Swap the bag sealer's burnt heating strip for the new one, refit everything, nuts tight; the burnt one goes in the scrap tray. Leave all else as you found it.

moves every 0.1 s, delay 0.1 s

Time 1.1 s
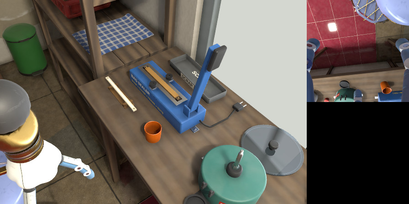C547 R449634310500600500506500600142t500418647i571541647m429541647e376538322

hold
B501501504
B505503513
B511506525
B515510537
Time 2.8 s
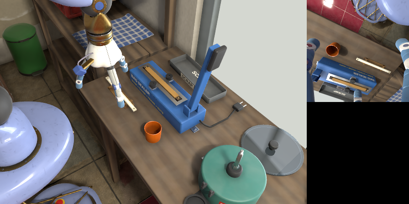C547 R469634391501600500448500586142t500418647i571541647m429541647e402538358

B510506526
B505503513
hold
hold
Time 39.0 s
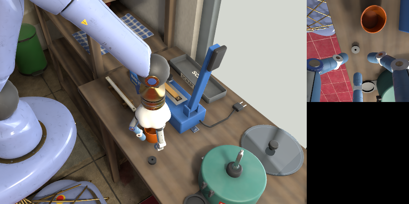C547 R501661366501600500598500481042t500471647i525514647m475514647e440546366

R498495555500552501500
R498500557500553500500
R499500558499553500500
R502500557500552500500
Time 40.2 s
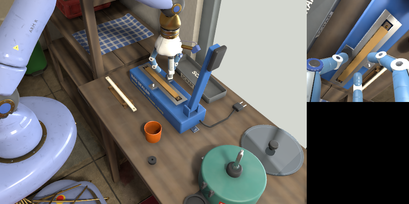C547 R514659436499600499420499439042t500471647i525514647m475514647e445563407

R505517508501520499500e497519523
R502516501501511499500e494516521
R501513500e497510512
hold
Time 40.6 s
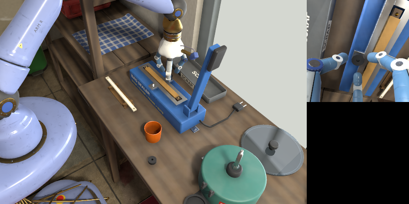C547 R516666440500600500408500462042t500471647i525514647m475514647e445571416

R500502499
hold
hold
R500503499t500503500i497499500m503499500
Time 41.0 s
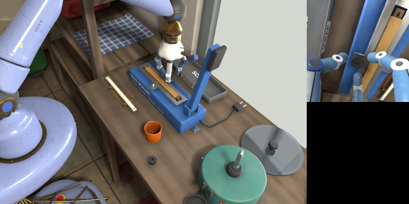C547 R516667440500600500408500462042t500471647i525514647m475514647e445572417

R499506499t500509500i493496500m508496500e500505505
R500505500t500512500i489494500m511494500
R500501501500496500500t500512500i489494500m511494500
R500500500500475500500t500503499i496498498m504498498e501499499
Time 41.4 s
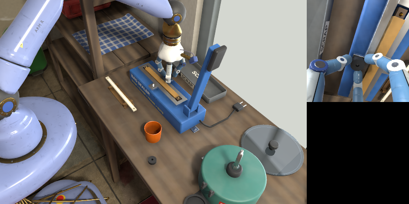C547 R516669440500600500408500461025t500480647i518510647m482510647e445574419

R499500500500453500500t500506496i492496495m507496495
R499500500501443500500t500511493i487492491m514492491
R500499500501441500500t500514493i484490491m516492491
R499499500501441500500t500513494i485491492m515492492
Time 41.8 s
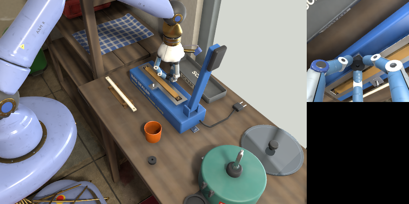C547 R516669440500600500455500411021t500481646i516509645m484509646e447572416

R499499500501441500500
R499499499501441500500t500512494
R499499499501441500500
R499499500501441500500
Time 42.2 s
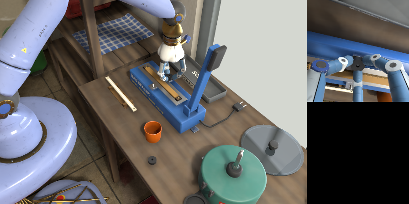C547 R516669440500600500542500409020t500482646i516509646m485509645e450570410

R499499499501441500500
R499499499501441500500
R499499499501441500500
R499499499501441501500
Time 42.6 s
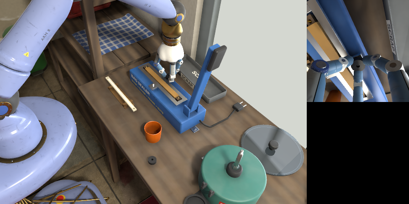C547 R516669440500600500597500476020t500482645i516509646m485509645e454568405

R499499500501441501500
R500499500501441500500
R500499499501442500500
R499499499501442500500
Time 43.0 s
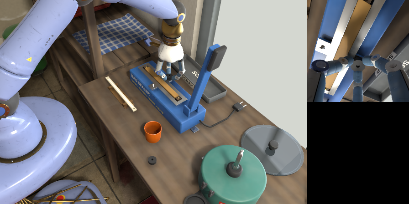C547 R516669440500600500579500561020t500482645i516509646m484509646e458568399

R500499500501441500500
R500499500501441500500
R500499500501441500500
R499499500501441500500
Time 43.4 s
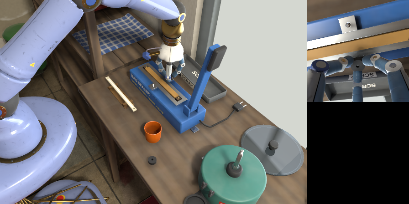C547 R516670439500600500502500600020t500482645i515509646m484509646e462568393

R499499500501441500500
R500499500501441499500i487491492
R500499500502441499500
R499499500501442500500
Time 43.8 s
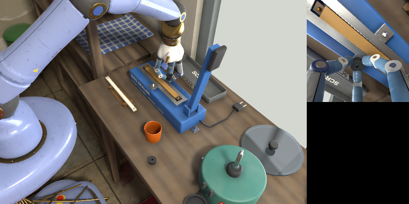C547 R516670439500600500423500564020t500482646i515509645m484509646e466570388

R499499500501441500500
R499499500501441499500
R499498500501441499500
R499498500501441499500e511510485
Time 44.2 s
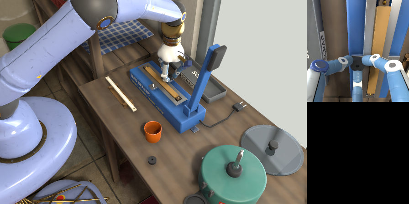C547 R516670439500600500402500479020t500481646i516508645m484509646e470573382

R500499500501446500500
R499498500501467500500
R499498500501488500500
hold
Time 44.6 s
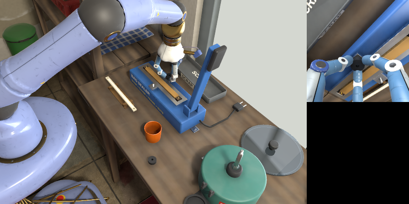C547 R516670439500600500434500425020t500481646i516508645m484509645e474576377

hold
R499497500t500509496i490494494m511494494
Rt500503499i496498499m504498499
R499497500t500499500i501500500m499500500
R499497500500504500500t500499500i501501500m499501500
R500497500499525500500t500499499i501501499m498501499
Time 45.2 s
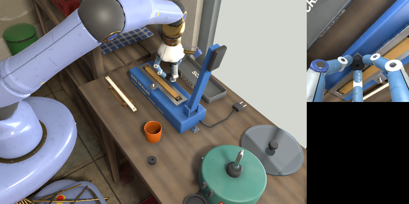C547 R516670439500600500434500425023t500480646i517509646m484509646e474576377

R500498500499547501500t500498499i501501499
R500499500499557501500m498501500
R500500500499559501500t500498500
R500500500499559500500i501501500m498501500
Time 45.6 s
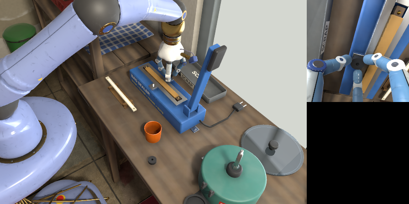C547 R516669439499600500403499475027t500478645i519510645m482510645e471573380

R500500500499559501500t500499501i502502501m498501501
R500499500499558501500t500498501i502502501m498501501
R500499500499558501500m498501501
R499500500499559501500
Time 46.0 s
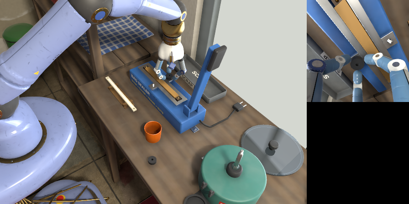C547 R516669439500600500420499560031t500476646i520511646m480511646e467570386

R500500500498559501500m499501500
R500499500498559501500i501501500
R500499500499558500500
R500500500499559500500
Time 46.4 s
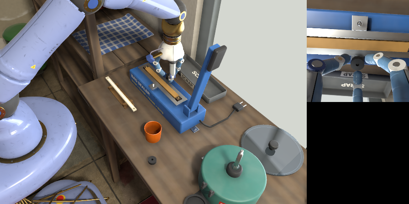C547 R516668440499600500497500600033t500475646i521512646m479512646e462568392

R500500500499559501500
R500500500499558501500
R500500499499558500500
R500500499499559500500
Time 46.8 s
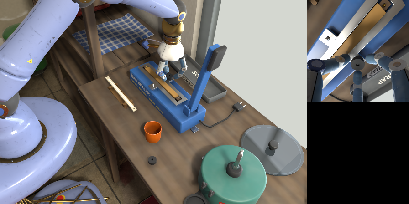C547 R516668440499600500577501564034t500475646i522513646m478512646e459568397

R500499500499559500500
R500499500499559500500
R500500500499558500500
R500500500499558501500
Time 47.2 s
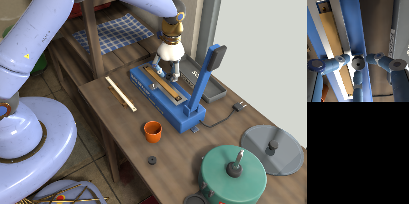C547 R516668440500600500598500480034t500475646i522513646m478512646e454567403

R500500500499559501500
R500500500499559500500
R499500500499558500500
R500500500499558500500
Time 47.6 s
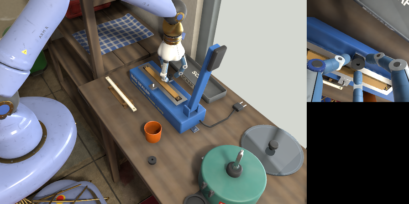C547 R516668440499600500545501411034t500475646i522513646m478512646e451569409

R500500500499559500500
R500500500499559500500
R500499500498559500500
R500499500498559500500
